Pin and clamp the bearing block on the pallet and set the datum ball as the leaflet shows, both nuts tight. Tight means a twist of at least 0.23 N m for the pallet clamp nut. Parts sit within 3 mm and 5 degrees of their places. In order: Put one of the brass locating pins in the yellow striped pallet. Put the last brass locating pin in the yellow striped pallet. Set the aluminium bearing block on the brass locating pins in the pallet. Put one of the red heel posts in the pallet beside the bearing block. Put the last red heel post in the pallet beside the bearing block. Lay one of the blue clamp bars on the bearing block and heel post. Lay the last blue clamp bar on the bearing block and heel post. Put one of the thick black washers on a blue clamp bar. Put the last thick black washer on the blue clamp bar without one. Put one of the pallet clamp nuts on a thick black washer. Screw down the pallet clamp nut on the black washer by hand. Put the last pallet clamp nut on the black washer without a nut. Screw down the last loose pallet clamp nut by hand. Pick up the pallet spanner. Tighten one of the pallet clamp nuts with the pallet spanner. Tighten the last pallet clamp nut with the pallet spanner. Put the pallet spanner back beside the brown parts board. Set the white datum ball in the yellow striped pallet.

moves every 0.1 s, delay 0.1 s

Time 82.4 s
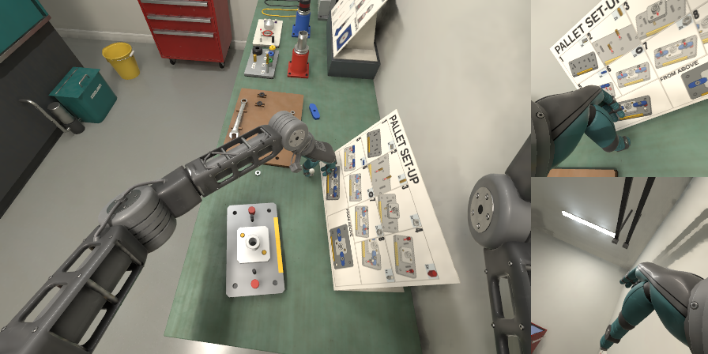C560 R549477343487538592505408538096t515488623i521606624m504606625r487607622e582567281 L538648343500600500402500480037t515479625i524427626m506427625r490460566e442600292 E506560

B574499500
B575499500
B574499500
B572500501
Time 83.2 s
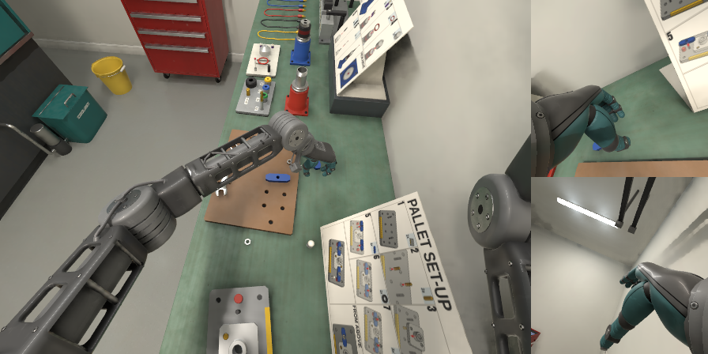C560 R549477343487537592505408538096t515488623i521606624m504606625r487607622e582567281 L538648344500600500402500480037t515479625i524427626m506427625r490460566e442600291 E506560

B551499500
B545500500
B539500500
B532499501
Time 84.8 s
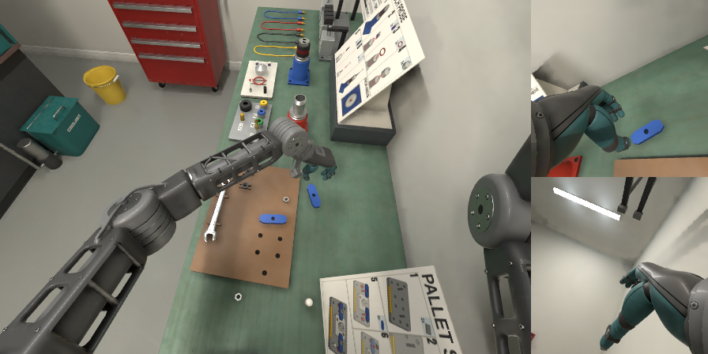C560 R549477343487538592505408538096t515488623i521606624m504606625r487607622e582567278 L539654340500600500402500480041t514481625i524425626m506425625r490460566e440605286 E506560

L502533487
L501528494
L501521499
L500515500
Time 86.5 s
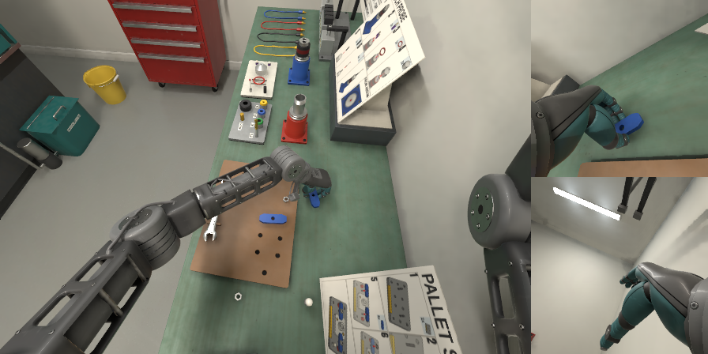C560 R549477343487538592505408538096t515488623i521606624m504606625r487607622e582567278 L539670335501600500402501481025t515474624i524435626m506434626r490460566e442611283 E506560

Lt502481495i499511497m500507497
Lr500500497
Lr500500497
Lr500500497
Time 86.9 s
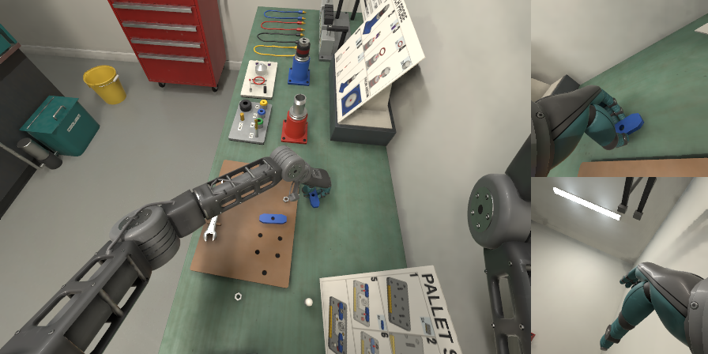C560 R549477343487538592505408538096t515488623i521606624m504606625r487607622e582567278 L539670335501600500402501480023t514473624i524436626m507435625r490460562e442611283 E506560

Lr500500497
hold
L500498499i498510498r500499497
L500496500
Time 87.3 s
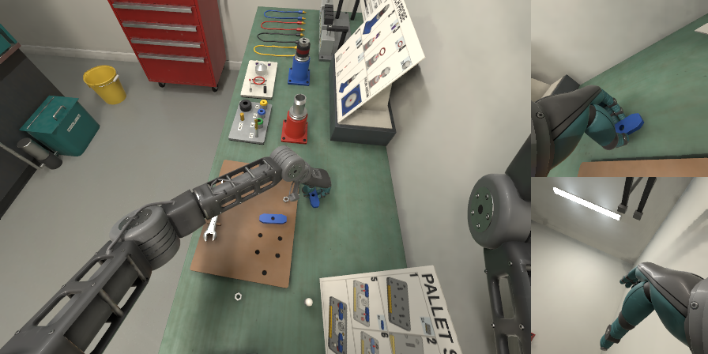C560 R549477343487538592505408538096t515488623i521606624m504606625r487607622e582567278 L539670335501600500402501481023t514473624i524436626m507435625r490460559e441611283 E506560

L500492500
L500489501r500499499
L499485500
L498481499
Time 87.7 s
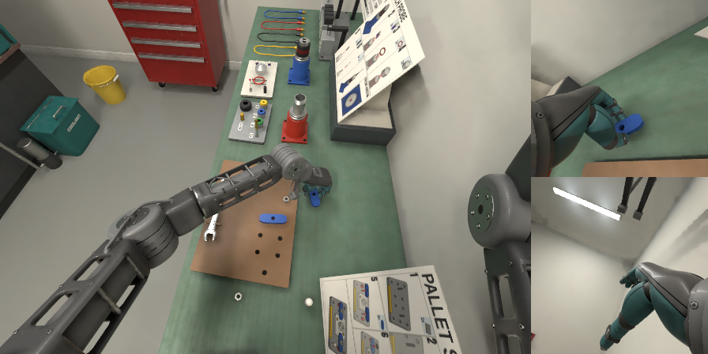C560 R549477343487538592505408538096t515488623i521606624m504606625r487607622e582567278 L539666335501600500402501481023t514473624i524436626m507435625r490458557e440610283 E506560

L491476496500501500500r500499499e484491506
L482473491
L472473486500502500500
L464476481499503500500
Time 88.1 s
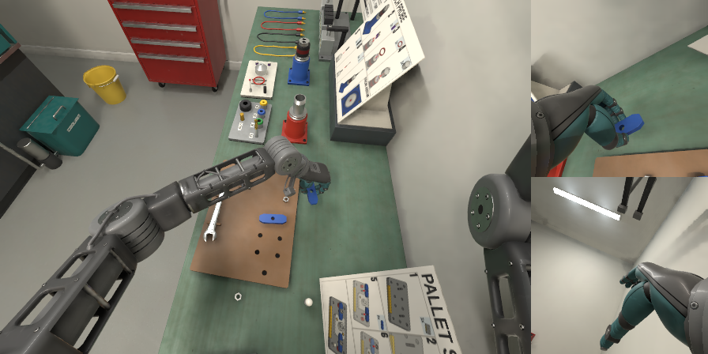C560 R549477343487538592505408538096t515488623i521606624m504606625r487607622e582567278 L532656331501600501402501482023t514473624i524436626m507435625r490457556e430607285 E506560

L460482478499503500500
L457490477499503500500
L455497476499503500500
L454500476499503500500
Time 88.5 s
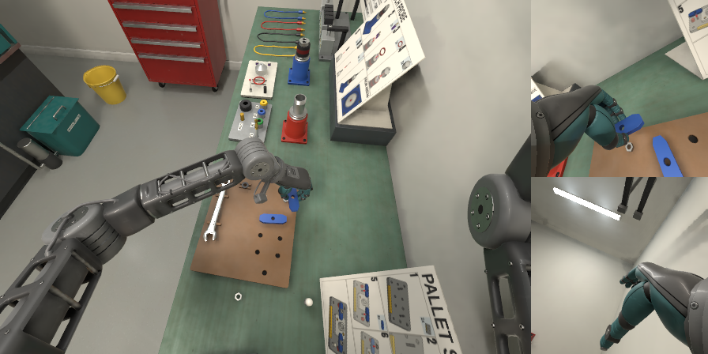C560 R549477343487538592505408538096t515488623i521606624m504606625r487607622e582567278 L515651322501600500401501486023t514473624i524436626m507435625r490457556e410608281 E506560

L455499476499503500500e454495482
L455498477499503501500
L457497478500503501500
L461497479500503500500
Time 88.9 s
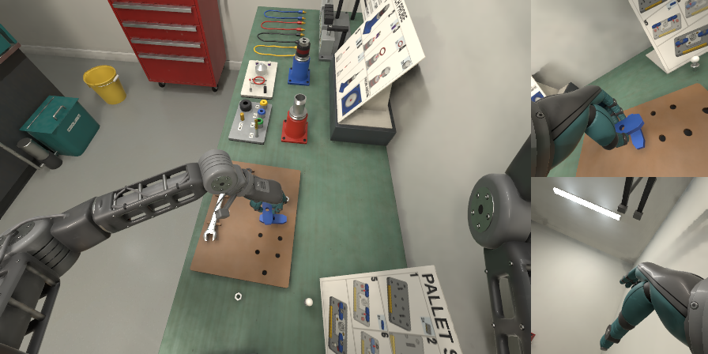C560 R549477343487538592505408538096t515488623i521606624m504606625r487607622e582567278 L496650312501600500400501490023t514473624i524436626m507435625r490457556e392605272 E506560

L472498484499503500500
L486499493
hold
L501499501
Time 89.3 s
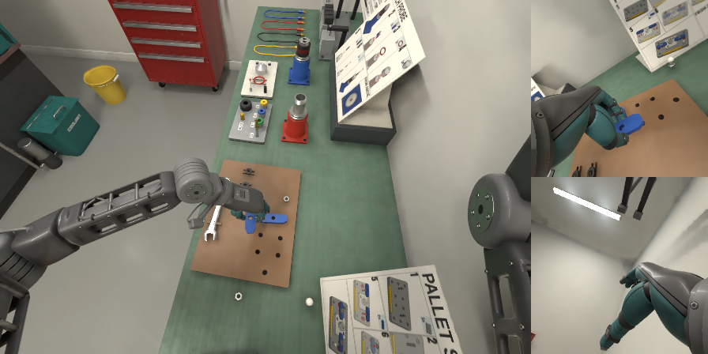C560 R549477343487538592505408538096t515488623i521606624m504606625r487607622e582567278 L489649308501600500400501493023t514473624i524436626m507435625r490457556e385603268 E506560

hold
B497500500
B490500500
B480501500
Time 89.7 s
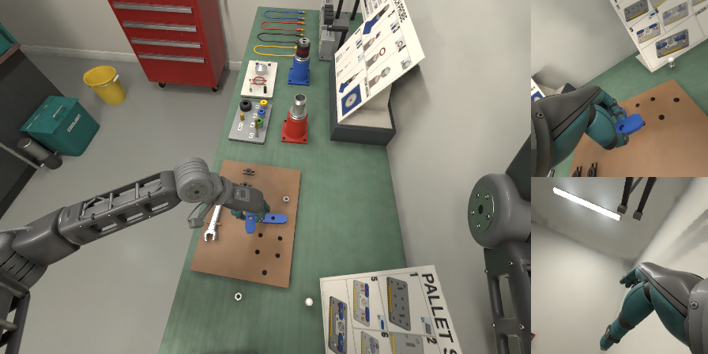C560 R549477343487537592505408538096t515488623i521606624m504606625r487607622e582567277 L489649308501600500400501493023t514473624i524436626m507435625r490457556e385603268 E506560

B469501500
B459500500
B451500500
B444501500
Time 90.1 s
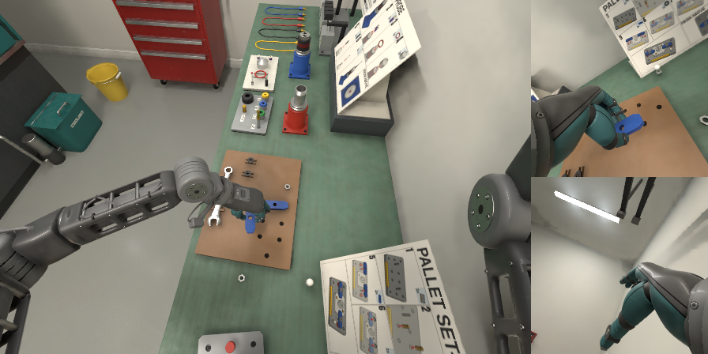C560 R549477343487538592505408538096t515488623i521606624m504606625r487607622e581567278 L489649308501600500400501493023t514473624i524436626m507435625r490457556e385603268 E506560

B438501500
B433501500
B430501500
B429501500
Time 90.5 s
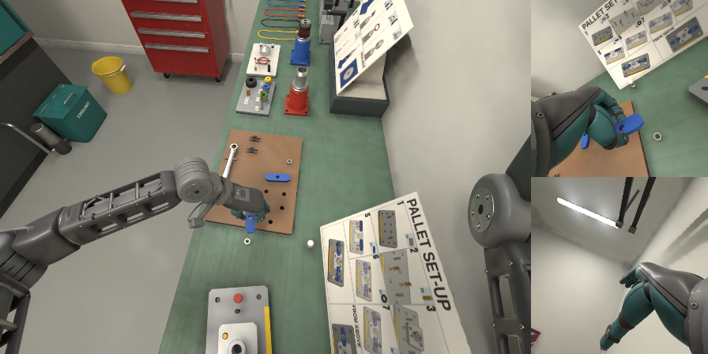C560 R549477343487538592505408538096t515488623i521606624m504606625r487607622e582567278 L489649308501600500400501493023t514473624i524436626m507435625r490457556e385603268 E506560

B430501500
B432501500
B436501500
B442501500
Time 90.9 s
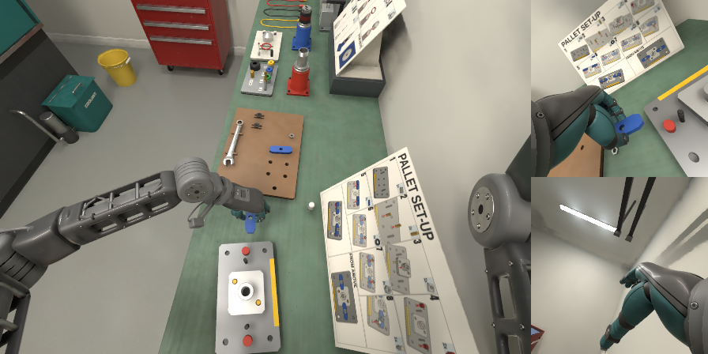C560 R549477343487538592505408539096t515488623i521606624m504606625r487607622e582567278 L489649308501600500400501493023t514473624i524436626m507435625r490457556e385603268 E506560

B449501500
B458501500
B467500500
B477500500
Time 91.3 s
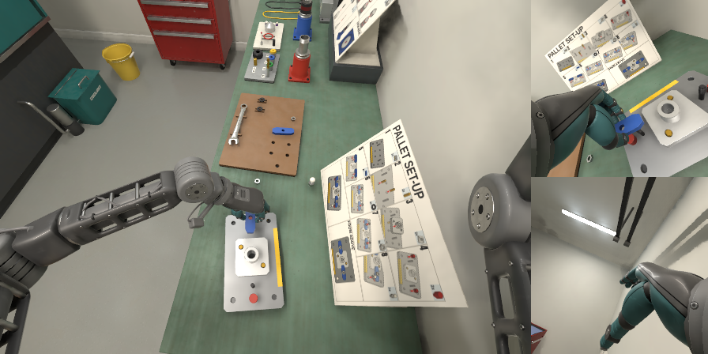C560 R549477343487538592505408539096t515488623i521606624m504606625r487607622e582567278 L489649308501600500400500493023t514473624i524436626m507435625r490457556e385603268 E506560

B487500500
hold
hold
hold
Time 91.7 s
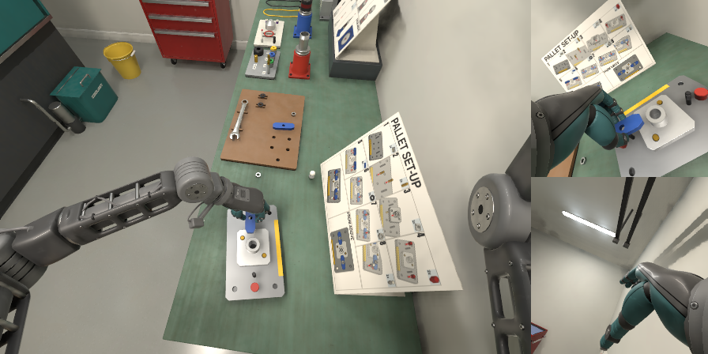C560 R549477343487538592505408538096t515488623i521606624m504606625r487607622e582567278 L489649308501600500400501493023t514473624i524436626m507435625r490457556e385603268 E506560

hold
hold
hold
hold
L500499503
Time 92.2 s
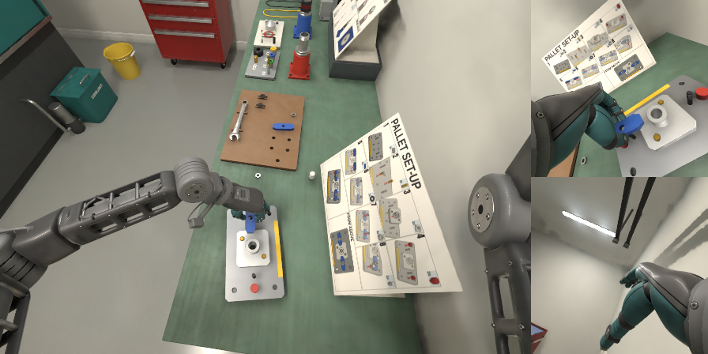C560 R549477343487538592505408538096t515488623i521606624m504606625r487607622e582567278 L489649308501600500400501493023t514473624i524436626m507435625r490457556e385603268 E506560

L501500505
L501504504
L501508501
L500507499
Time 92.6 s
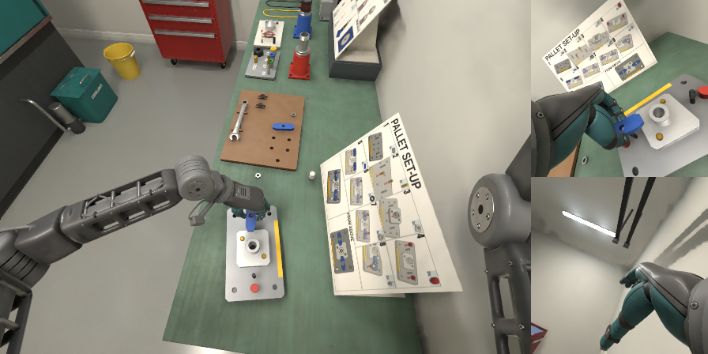C560 R549477343487538592505408538096t515488623i521606624m504606625r487607622e582567278 L489650309501600500400501493023t514473624i524436626m507435625r490457556e386604268 E506560

L500502500501500500500
hold
hold
L500500500
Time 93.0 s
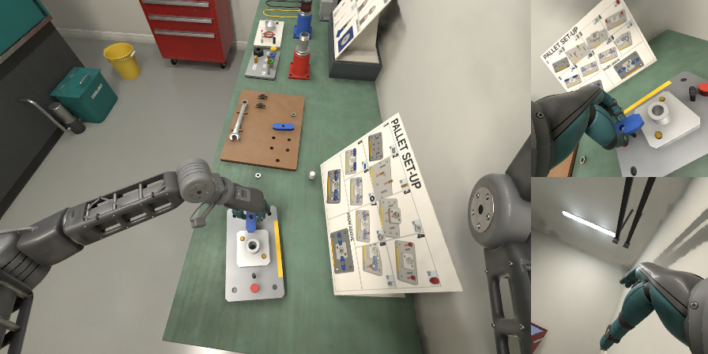C560 R549477343487538592505408538096t515488623i521606624m504606625r487607622e582567278 L489652309501600500400501493023t514473624i524436626m507435625r490457556e386604268 E506560

L500500501498499499500
L500500502497497497500
L500500502496497496500
L499501501496497497500
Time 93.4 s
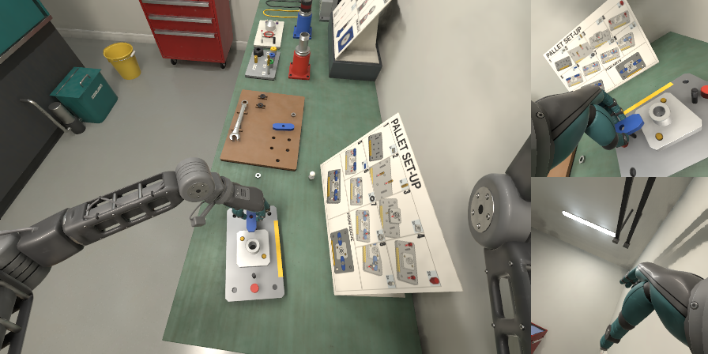C560 R549477343487538592505408538096t515488623i521606624m504606625r487607622e582567278 L489652310504600497401504490023t514473624i524436626m507435625r490457556e385605267 E506560

L500503501
L500504501
L500505500
L500506500
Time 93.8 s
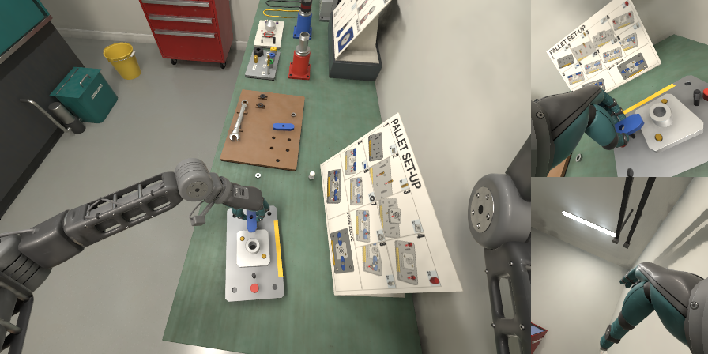C560 R549477343487538592505408538096t515488623i521606624m504606625r487607622e582567278 L489654310505600495401505488023t514473624i524436626m507435625r490457556e385606267 E506560

L500506500
L500506501
L500505501
L500505501
